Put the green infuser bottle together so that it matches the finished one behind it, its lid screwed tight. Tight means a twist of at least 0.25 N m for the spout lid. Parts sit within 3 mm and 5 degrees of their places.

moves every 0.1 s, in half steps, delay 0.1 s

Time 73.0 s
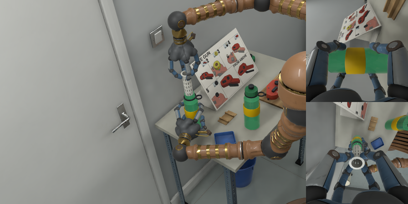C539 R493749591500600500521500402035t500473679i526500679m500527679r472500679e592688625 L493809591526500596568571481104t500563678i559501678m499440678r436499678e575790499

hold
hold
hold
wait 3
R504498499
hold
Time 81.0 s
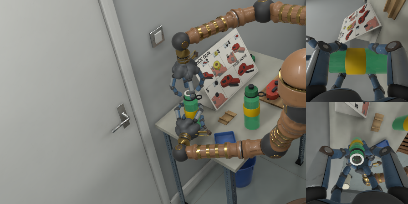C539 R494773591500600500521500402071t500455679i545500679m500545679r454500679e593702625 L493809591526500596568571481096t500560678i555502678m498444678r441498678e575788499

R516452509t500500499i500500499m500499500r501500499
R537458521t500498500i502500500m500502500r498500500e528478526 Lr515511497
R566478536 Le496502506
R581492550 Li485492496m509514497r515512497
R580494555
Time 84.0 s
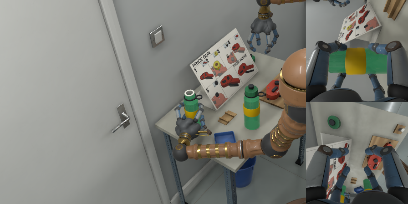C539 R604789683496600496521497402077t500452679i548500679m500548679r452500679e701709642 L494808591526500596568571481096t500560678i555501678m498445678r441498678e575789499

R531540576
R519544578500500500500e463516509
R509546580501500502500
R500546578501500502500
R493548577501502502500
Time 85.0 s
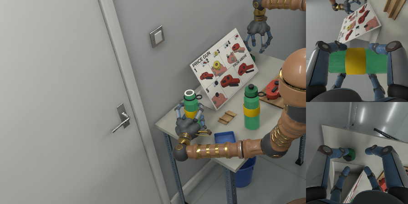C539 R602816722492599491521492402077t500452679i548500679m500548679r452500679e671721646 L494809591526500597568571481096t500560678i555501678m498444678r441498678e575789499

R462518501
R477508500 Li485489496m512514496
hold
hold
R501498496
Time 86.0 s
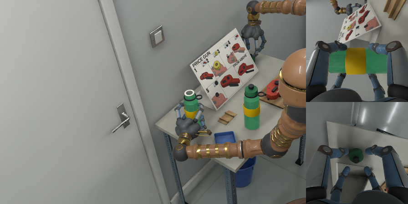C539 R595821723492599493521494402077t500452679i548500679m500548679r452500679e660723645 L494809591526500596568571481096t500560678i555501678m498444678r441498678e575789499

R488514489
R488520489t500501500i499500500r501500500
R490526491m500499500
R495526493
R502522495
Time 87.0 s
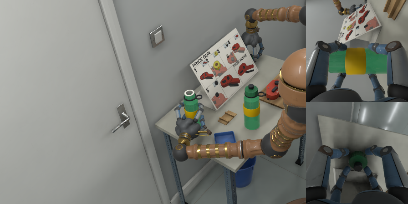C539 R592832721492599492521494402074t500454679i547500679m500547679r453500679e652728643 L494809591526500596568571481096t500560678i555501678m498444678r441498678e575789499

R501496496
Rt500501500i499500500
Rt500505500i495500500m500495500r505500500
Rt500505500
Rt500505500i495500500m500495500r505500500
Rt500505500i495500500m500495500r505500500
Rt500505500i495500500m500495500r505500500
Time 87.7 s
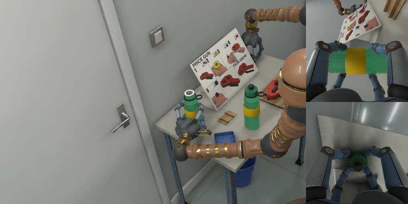C539 R591832721492599493521494402064t500459679i542500679m500542679r458500679e651729643 L494809591526500596568571481096t500560678i555501678m498444678r441498678e575789499

Rt500505500i495500500m500495500r505500500
Rt500505500i495500500m500495500r505500500
Rt500500499i499500500m501500500r505500500
Rt500502499i497500499m500497499r502500499
Rt500505498i492500497m500492497r506500497
hold
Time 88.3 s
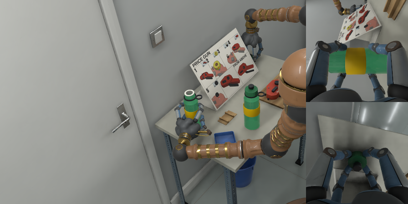C539 R591832721492599493521494402056t500463679i539500680m500539679r464500680e651729643 L494809591526500596568571481096t500560678i555501678m498444678r441498678e575789499

hold
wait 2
R500496494
R499494492
hold
hold
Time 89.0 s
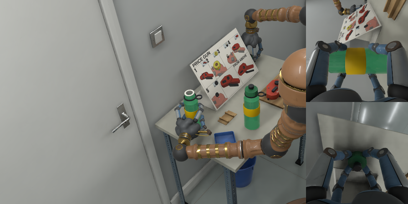C539 R591832721492599493521494402054t500464679i538500679m500538679r464500679e652729643 L494809591526500596568571481096t500560678i555501678m498444678r441498678e575789499

hold
R503496497
R505496496502500499500
R506496498504500499500
R506496500503500497500
R506498500503500497500
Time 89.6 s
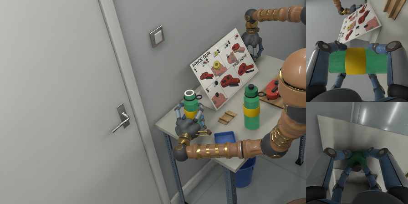C539 R592832721493600494521495402054t500464679i538500679m500538679r464500679e654729643 L494809591526500596568571481096t500560678i555501678m498444678r441498678e575789499

R507498502503500497500
R508498504505500496500
R508498504505500496500
R508498504505500496500
R510500503505500496500
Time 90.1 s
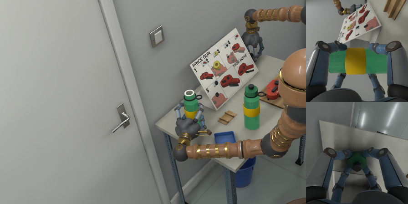C539 R594832723496600497521498402054t500464679i538500679m500538679r464500678e653728643 L494809591526500596568571481096t500560678i555501678m498444678r441498678e575789499

R507500502505500496500
R507500502503500497500
R506500500503500497500
Re484496501
R503502497
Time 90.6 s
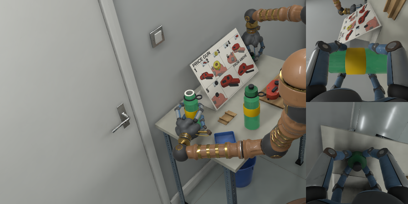C539 R596832725499600500520500402054t500464679i538500679m500537679r464500678e654728643 L494809591526500596568571481096t500560678i555501678m498444678r441498678e575789499

Ri493499497m501494498r504501499
hold
hold
R501496496
hold
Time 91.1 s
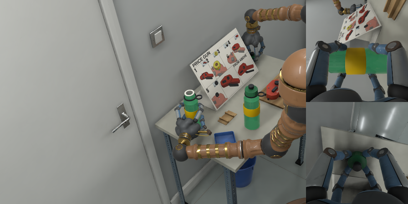C539 R596832725499600500520500402054t500464679i538499679m500537678r464500678e654727643 L494809591526500596568571481096t500560678i555501678m498444678r441498678e575789499

hold
hold
hold
R501496496
hold
hold
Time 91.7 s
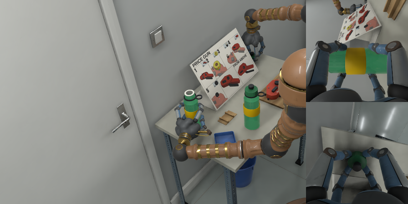C539 R596832725500600500520500402054t500464679i537499679m500537678r464500678e654727644 L494809591526500596568571481096t500560678i555501678m498444678r441498678e575789499

hold
Ri494500498m500496499r504500499
Rt500502500i498500500m500498500r501500500
Rt500499500i501500500m500501500r499500500
Ri501500500r499500500
Rt500498500i502500500m500502500r498500500
Rt500497500i502500500m500502500r497500500
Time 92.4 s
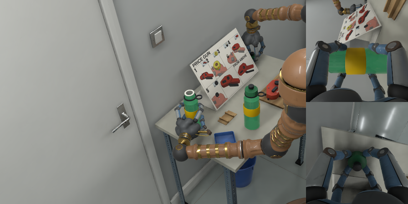C539 R596832725500600500520500402057t500462679i539500679m500539679r463500679e654727644 L494809591526500596568571481096t500560678i555501678m498444678r441498678e575789499

Rt500495500i504500500m500505500r495500500
Rm500503500r496500500
Ri502500499
hold
Rt500504499i496500499m500498500r502500500
Rt500506499i495500500m500495500r505500500
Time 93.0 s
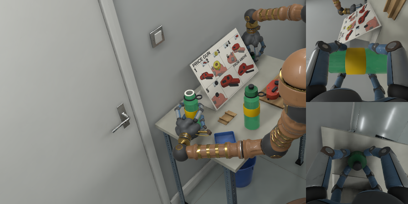C539 R596832725500600500520500402066t500457679i543500679m500543679r458500679e654727644 L494809591526500596568571481096t500560678i555501678m498444678r441498678e575789499

Rt500506500
Rt500505500i496500500m500495500r505500500
Rt500501500i495500500m500495500r505500500
Rt500499500i500501500m500499500r505500500
Rt500503499i497500499m500496499r503500499
Rt500508497i492500496m500492496r507500496
Ri490500496m500490496r509500496
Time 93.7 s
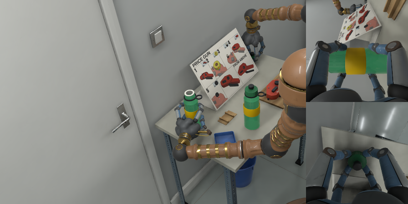C539 R596832725500600500520500402055t500463679i538500679m500538679r464500679e654727644 L494809591526500596568571481096t500560678i555501678m498444678r441498678e575789499

hold
hold
R505488496
R508478497
R512462498
R518448496
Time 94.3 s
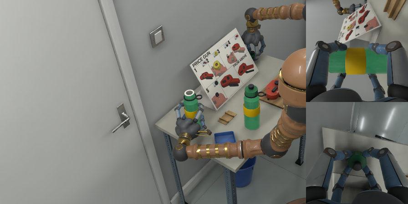C539 R597829725500600500520500402053t500464679i537500678m500537679r464500678e656726644 L494809591526500596568571481096t500560678i555501678m498444678r441498678e575789499

R525438487
R534436475
R541440465e573472504
R545446453
R546450444
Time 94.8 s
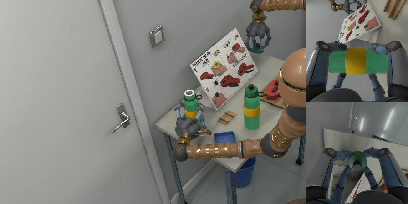C539 R605814720500600502520502402053t500464679i537500678m500537679r464500678e675719646 L494809591526500596568571481096t500560678i555501678m498444678r441498678e575789499

R543452442
R535452441497496499500e561478492
R525448438497494499500
R509446435496492499500
R494446434496490499500
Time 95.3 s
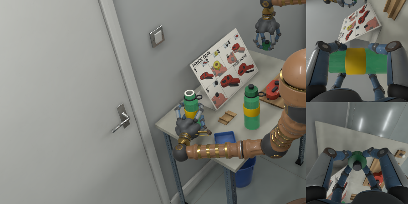C539 R615800704500600502523502403053t500464679i537500678m500537679r464500678e698713643 L494809591526500596568571481096t500560678i555501678m498444678r441498678e575789499

R479450435497488499500i491501497m499491497r508501497e509476501
R473454433497488499500
R464458434498490501500
R458462434498490501500
R456464435497490499500e476484510
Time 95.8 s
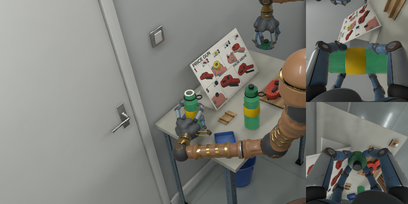C539 R608788687500600502533502406053t500464679i537501678m500537679r464500678e703707642 L494809591526500596568571481096t500560678i555501678m498444678r441498678e575789499

R454464435497488499500
R452464436498486501500
R452468436498484501500e467486514
R452472436497482499500
R453476438497480499500
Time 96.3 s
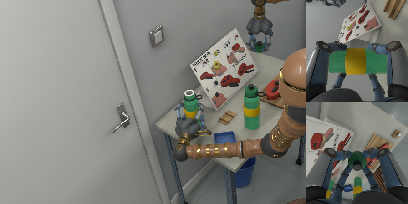C539 R595779670500600501545501411053t500464679i537501678m500537679r464500678e697703645 L494809591526500596568571481096t500560678i555501678m498444678r441498678e575789499

R453476438500480500500
R454476435500482500500e461490509
R452476436498482501500i492499497m500490496r508502497 Le494496502
R449478437498482501500e449492511
R447482440500482500500
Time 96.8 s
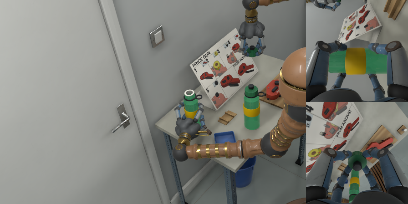C539 R581774653500600500561500421053t500464679i537500678m500537679r464500678e687700648 L494809591526500596568571481096t500560678i556501678m499444678r441498678e574788499

R445482445500480500500
R444488441498480501500
R443488439500482500500e434496506
R441488440500482500500
R438488443501482502500
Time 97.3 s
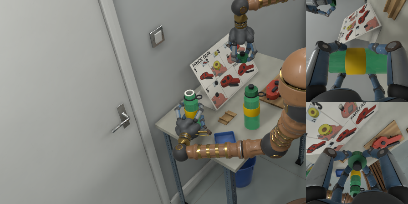C539 R566770638501600501574500433053t500464679i537500678m500537679r464500678e671698650 L494809591526500596568571481096t500560678i555501678m498444678r441498678e575788499

R437488446499482503500e428496500
R437488448498482501500
R434488449500480500500
R431488448501478502500
R430490452501480502500e419494486
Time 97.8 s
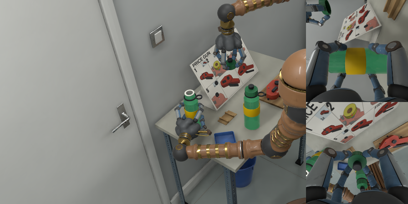C539 R547767624500600500585500448053t500464679i537500678m500537679r464500678e650697650 L494809591526500596568571481096t500560678i555501678m499444678r441498678e575789499

R432490456500480500500
R434492455500478500500
R434496451501478502500
R432492452501478502500e424494476
R430490452501478502500 Le496504506
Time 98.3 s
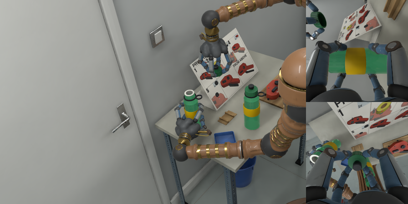C539 R528766612500600500594499466053t500464679i537500678m500537679r464501678e629696645 L493809591526500596568571481096t500560678i555501678m499444678r441498678e575788498

R429492455501480502500
R428494457501480502500
R431498454501478502500
R432496452501480502500
R432500452501486502500e429498455
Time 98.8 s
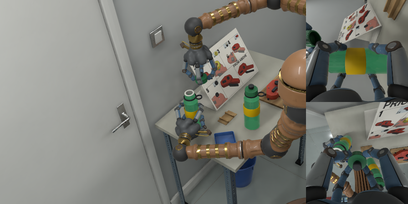C539 R508764600501600500599499486053t500464679i537500678m500537679r464501678e608694636 L493809591526500596568571481096t500560678i555501678m499444678r441498678e575789499

R435504455501492502500
R446508462501494502500
R460514470501494502500
R480518484
R496520495
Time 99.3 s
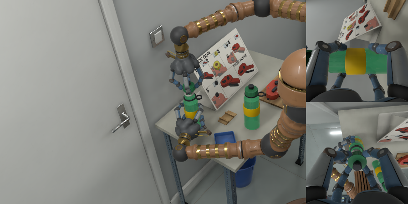C539 R493767590501600500600499494053t500464679i537500678m500537679r464501678e592695625 L493809591526500596568571482096t500560678i555501678m499444678r441498678e575788499

R504512501i492501497m499491496r507500497
hold
R502498499
hold
hold
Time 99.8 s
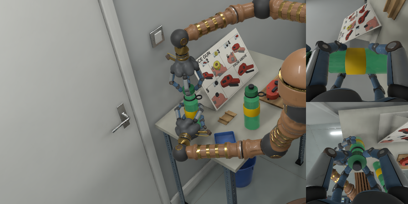C539 R493770590500600500600500494053t500464679i537501678m500537678r464500678e592697625 L493809591526500596568571481096t500560678i555501678m499444678r441498678e575788499

hold
hold
R504500501
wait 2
R502498499t500507497i492499497m500491497r508502497
hold
